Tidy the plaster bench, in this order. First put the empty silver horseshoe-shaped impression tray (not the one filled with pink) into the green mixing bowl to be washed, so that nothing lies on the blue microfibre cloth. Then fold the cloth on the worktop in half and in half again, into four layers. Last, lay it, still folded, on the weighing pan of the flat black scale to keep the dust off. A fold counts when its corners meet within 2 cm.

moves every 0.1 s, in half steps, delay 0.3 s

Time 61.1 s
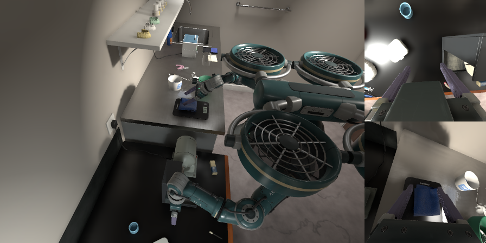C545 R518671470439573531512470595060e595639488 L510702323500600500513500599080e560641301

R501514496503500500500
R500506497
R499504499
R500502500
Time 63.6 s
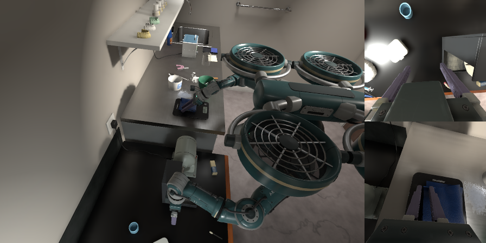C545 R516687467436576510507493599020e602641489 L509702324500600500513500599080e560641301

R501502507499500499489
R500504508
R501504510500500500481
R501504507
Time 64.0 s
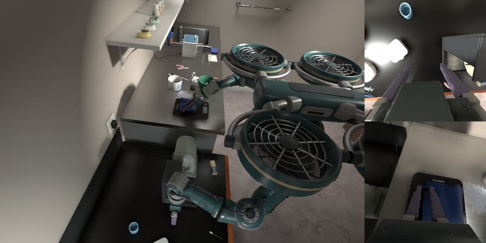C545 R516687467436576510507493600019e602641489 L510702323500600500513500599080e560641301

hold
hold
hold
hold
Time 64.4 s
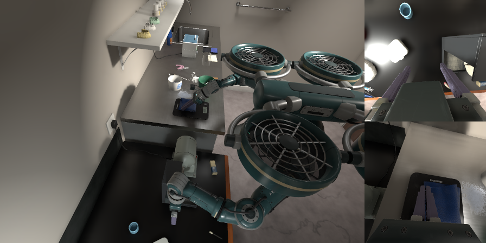C545 R516687469436576510507493600002e603640490 L509702324500600500513500599080e560641301

R499494501
R499488504501500496500
R493488510
R489492514
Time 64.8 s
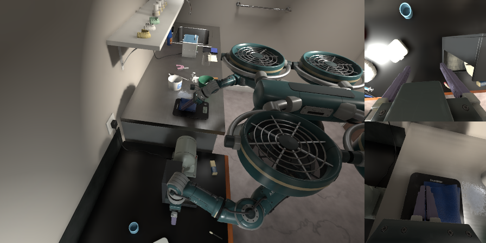C545 R516687469436576510507493600002e603640490 L509702324500600500513500599080e560641301

R489500511
R492506509
R496508504
R499506501
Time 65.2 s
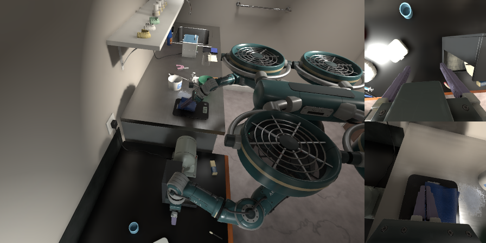C545 R514685471437577510507493599002e602640490 L510702323500600500513500599080e560641301

hold
hold
R499502501
hold
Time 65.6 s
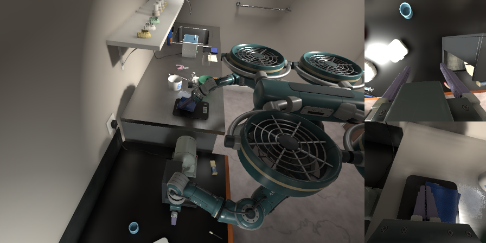C545 R513686472437577510507493599002e602640489 L510702323500600500513500599080e560641301

hold
hold
R503500489
R503500477
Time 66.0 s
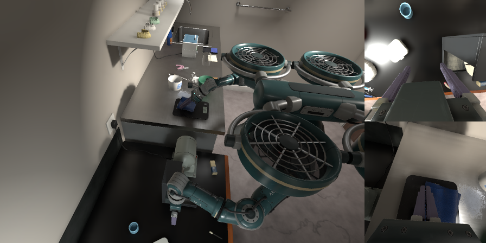C545 R513686472437577510507493599002e602640489 L510702323500600500513500599080e560641301

R503500472
R503500472
R503500475
R503500475
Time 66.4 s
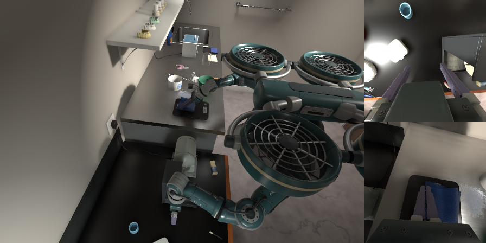C545 R514686470437577510507492599002e601641489 L510702324500600500513500599080e560641301

R503494480
R503484486
R503474494
R503470500
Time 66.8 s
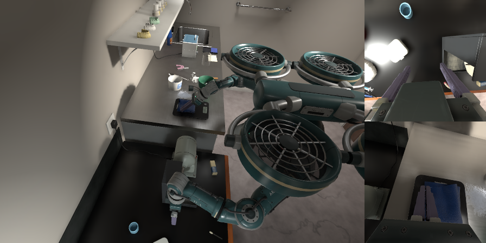C545 R514686465437577510507492599002e599642488 L510702324500600500513500599080e560641301

R499472507
R496478510
R490486513
R490494513
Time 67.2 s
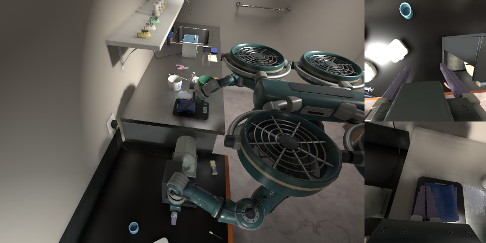C545 R515681463437577510507493599002e598641488 L510702323500600500513500599080e560641301

R490498510
R494500506
hold
hold
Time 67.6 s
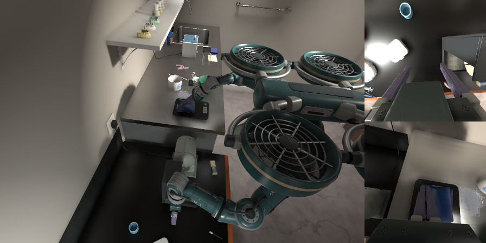C545 R513678466437577510507493599002e598640488 L510702323500600500513500599080e560641301

hold
R504494510
R507488518
R510484524
R509488523
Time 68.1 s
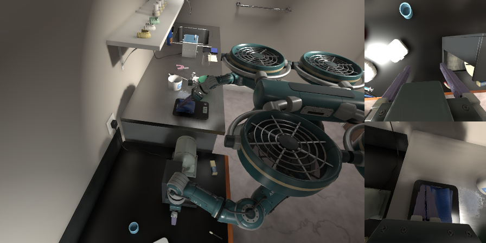C545 R513678466437577510507493599002e598640488 L510702323500600500513500599080e560641301

R503502514
R497518503
R493528496
R493530493
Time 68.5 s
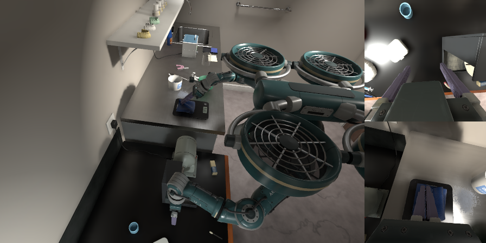C545 R514676470437577510507493599002e601637490 L510702323500600500513500599080e560641301

R493526493
R494522494
R493518496
R493516496
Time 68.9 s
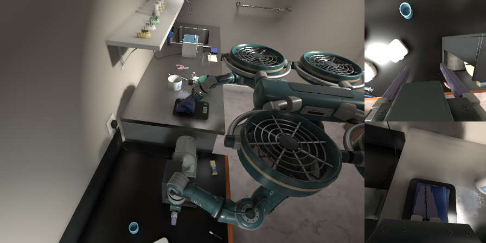C545 R513681470437577510507493599002e600639489 L510702323500600500513500599080e560641301

R496510496
R497506497
hold
R500502500
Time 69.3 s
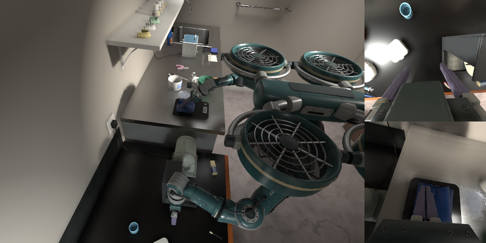C545 R512684469437577510507493599002e599641488 L510702323500600500513500599080e560641301

hold
hold
R500498497500500500516
R500496494
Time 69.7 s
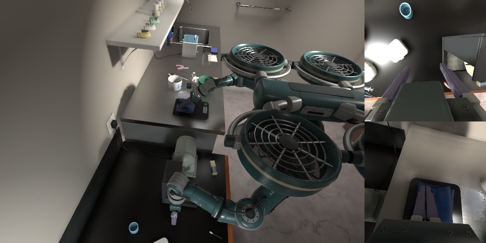C545 R512685469437577510507493599002e599641488 L510702323500600500513500599080e560641301

hold
hold
hold
R500496500
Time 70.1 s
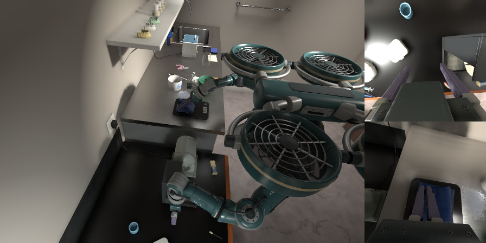C545 R512684468437577510507493599011e599641488 L510702323500600500513500599080e560641301

R500480500
R501464501
R504454513497502500500
R506454528496504501500
